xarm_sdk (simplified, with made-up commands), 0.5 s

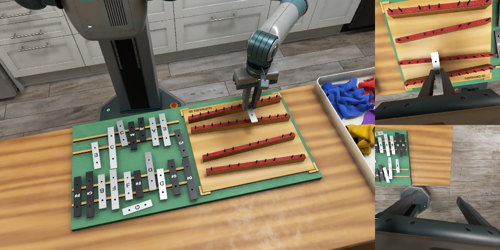R 479 -363 1141, 0 0 -100, 0 -100 0, 128. L 448 485 898, 0 -1 -100, 14 -99 1, 21. Base. Camera 1095 259 1727, -57 1 -82, 6 100 -3
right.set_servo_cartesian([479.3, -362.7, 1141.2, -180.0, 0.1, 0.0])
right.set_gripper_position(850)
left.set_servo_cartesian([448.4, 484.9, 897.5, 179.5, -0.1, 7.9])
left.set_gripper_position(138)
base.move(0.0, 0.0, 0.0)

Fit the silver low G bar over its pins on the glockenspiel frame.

right.set_servo_cartesian([479.6, -363.0, 1141.0, -179.9, 0.1, 0.0])
left.set_servo_cartesian([447.5, 491.3, 893.1, 179.9, -0.2, 8.0])
left.set_gripper_position(0)
